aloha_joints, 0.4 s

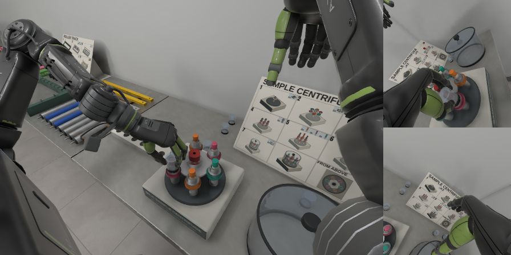R joints 131 34 -84 70 -89 99 -144, 519 -211 422, 0 0 -100, 100 0 0, 96, tips 15 -12 123, 21 106 124, 4 106 125, -13 107 122, -28 104 102. L joints 131 29 -109 130 73 -40 64, 361 -39 176, 16 -13 -98, -59 79 -20, 22, tips 15 -30 123, 25 -66 126, 6 -68 126, -10 -43 56, -22 -42 51. Torso joints 330. Base. Camera 164 -307 550, 57 54 -62, 67 -74 -3
[2.284, 0.510, -1.909, 2.267, 1.270, -0.697, 1.119, 0.23, 0.015, -0.030, 0.123, 0.025, -0.066, 0.126, 0.006, -0.068, 0.126, -0.010, -0.043, 0.056, -0.022, -0.042, 0.051, 2.289, 0.594, -1.473, 1.219, -1.561, 1.722, -2.514, 1.00, 0.015, -0.012, 0.123, 0.021, 0.106, 0.124, 0.004, 0.106, 0.125, -0.013, 0.107, 0.122, -0.028, 0.104, 0.102, 0.330, 0.000, 0.000, 0.000]

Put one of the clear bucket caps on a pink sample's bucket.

[2.292, 0.512, -1.905, 2.261, 1.299, -0.699, 1.097, 0.08, 0.018, -0.061, 0.109, 0.021, -0.050, 0.120, 0.006, -0.047, 0.118, -0.011, -0.043, 0.056, -0.022, -0.042, 0.051, 2.290, 0.594, -1.473, 1.219, -1.561, 1.723, -2.514, 1.00, 0.015, -0.012, 0.123, 0.021, 0.106, 0.124, 0.004, 0.106, 0.125, -0.013, 0.107, 0.122, -0.028, 0.104, 0.102, 0.330, 0.000, 0.000, 0.000]
